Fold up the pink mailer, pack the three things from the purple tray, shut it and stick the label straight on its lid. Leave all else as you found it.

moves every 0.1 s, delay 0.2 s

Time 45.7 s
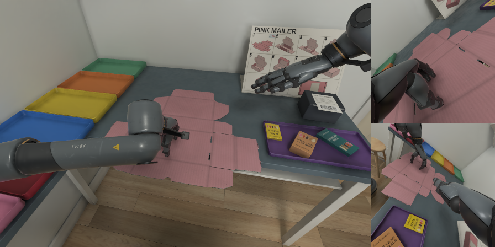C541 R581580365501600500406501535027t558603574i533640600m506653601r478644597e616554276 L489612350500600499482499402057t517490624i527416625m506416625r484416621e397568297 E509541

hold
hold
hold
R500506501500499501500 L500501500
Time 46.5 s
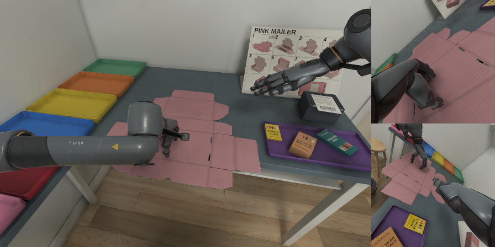C541 R581583366499600501406499534027t558603574i533640600m506653601r478644597e616557276 L489613350500600499482499402057t517490624i527416625m506416625r484416621e397565297 E509541

R500518503500498503500 L501503500
R500519504501498502500 L501502499501501500500
R499521503501498503500 L500502499502501500500
R499520503501498503500 L500502499503500499500
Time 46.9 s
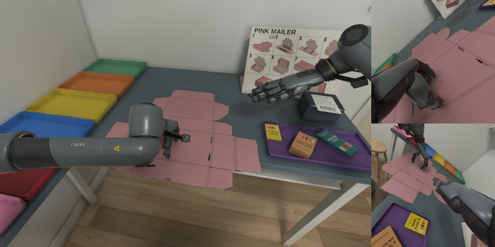C541 R581591367495600502405495531027t558603574i533640600m506653601r478644597e615561277 L490613350500600499482499402057t517490624i527416625m506416625r484416621e397566298 E509541

R500520504501498503500 L499502499504500499500m500499500
R500520505501498503500 L499502499504500499500
R500521505501498503500 L500502499504500499500
R499520505501497503500 L500502499505500499500t500501500
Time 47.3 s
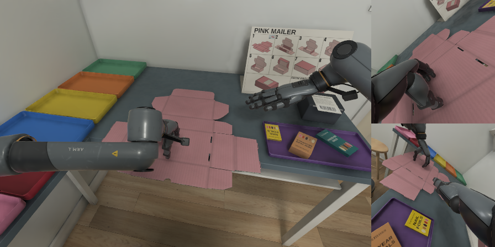C541 R580600369491600503404490527027t558603574i533640600m506653601r478644597e614565278 L490613350501600505481505402058t517490624i527416625m506416625r484416621e396567296 E509541

R498520504501497503500 L500502499505500499500e497500497
R497519504501498503500 L500502498505500499500
R498519505501498504500 L500502498505500499500
R497518505501498504500 L499502499505500499500
